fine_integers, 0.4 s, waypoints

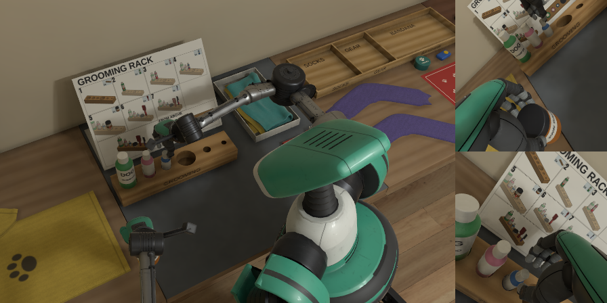R 571 -112 128, 7 1 -100, 88 -48 5, 34, tips 15 23 124, 21 71 125, 4 71 125, -12 72 121, -27 74 109. L 430 179 138, 0 0 -100, -77 63 0, 50, tips 15 -17 124, 21 -81 125, 4 -82 125, -12 -75 122, -28 -77 110. Base. Camera -15 642 1272, 29 -57 -77, -88 -48 3
57061,-11185,12811,26784,15971,1014,3359,1503,2272,12439,2135,7121,12506,397,7142,12515,-1209,7166,12141,-2737,7363,10878,43016,17853,13798,13440,-28357,12,4953,1514,-1717,12416,2094,-8099,12537,428,-8242,12516,-1237,-7490,12167,-2798,-7691,10952,0,0,0

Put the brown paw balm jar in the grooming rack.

56907,-11406,14733,26777,15983,984,3504,1509,2160,12441,2133,7198,12502,400,7159,12512,-1207,7249,12138,-2734,7452,10878,42990,17825,13862,13443,-28362,13,3481,1601,-4215,11818,1930,-6602,12340,419,-7284,12335,-1286,-7349,12127,-2792,-7676,10953,2,4,0
